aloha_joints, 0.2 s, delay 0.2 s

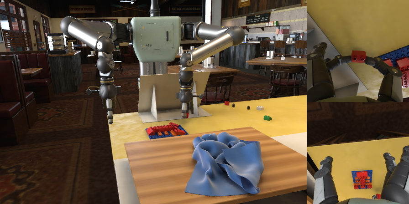R joints 99 44 -116 94 -70 5 -46, 549 -289 123, 0 0 -100, -100 -8 0, 126, tips 0 -76 145, 23 102 129, 0 73 147, -23 102 129. L joints 85 27 -115 116 -67 -15 -29, 392 111 37, 0 0 -100, 90 -43 0, 26, tips 0 24 128, 23 -80 144, 0 -20 130, -23 -80 144. Torso joints 745. Base. Camera 1564 -204 450, -96 11 -26, 12 99 -3
[1.485, 0.478, -2.001, 2.017, -1.174, -0.269, -0.513, 0.21, 0.000, 0.024, 0.128, 0.023, -0.080, 0.144, 0.000, -0.020, 0.130, -0.023, -0.080, 0.144, 1.729, 0.771, -2.026, 1.641, -1.218, 0.087, -0.794, 1.00, 0.000, -0.076, 0.145, 0.023, 0.102, 0.129, 0.000, 0.073, 0.147, -0.023, 0.102, 0.129, 0.745, 0.000, 0.000, 0.000]

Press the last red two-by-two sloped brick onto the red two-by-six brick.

[1.513, 0.485, -1.982, 2.040, -1.200, -0.242, -0.495, 0.09, 0.000, 0.015, 0.124, 0.023, -0.078, 0.145, 0.000, -0.006, 0.123, -0.023, -0.079, 0.145, 1.729, 0.771, -2.026, 1.641, -1.218, 0.087, -0.794, 1.00, 0.000, -0.075, 0.145, 0.023, 0.102, 0.129, 0.000, 0.074, 0.147, -0.023, 0.102, 0.129, 0.745, 0.000, 0.000, 0.000]
